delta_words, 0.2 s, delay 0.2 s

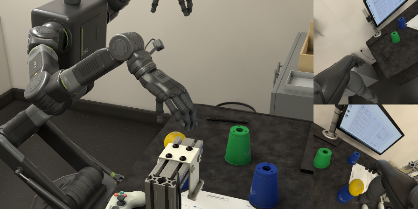R 35 580 1064, 14 98 -10, 79 -17 -59, 86, tips 15 -4 125, 21 97 126, 4 97 125, -12 98 122, -28 98 106. L 33 438 1559, 0 100 0, -93 0 38, 96, tips 15 12 123, 21 -106 124, 4 -106 125, -13 -107 122, -28 -104 102. Camera 767, -1 45 89, 100 2 0

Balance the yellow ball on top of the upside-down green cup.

R left 1 down 47 near 2 cw 1 close 3t500502500i500499500m500497500r500497500l500501500 L right 0 tipaway 0
